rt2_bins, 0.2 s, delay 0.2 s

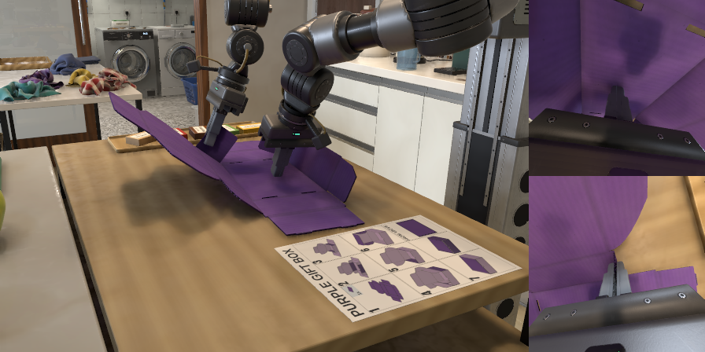R 619 -110 62, 39 -3 -92, -7 -100 1, 3. L 516 16 18, 10 -38 -92, 99 0 11, 0. Base. Camera 939 903 351, -38 -86 -33, -91 41 0

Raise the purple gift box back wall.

0 113 130 125 127 115 128 245 128 128 128 128 128 128 255 128 128 128
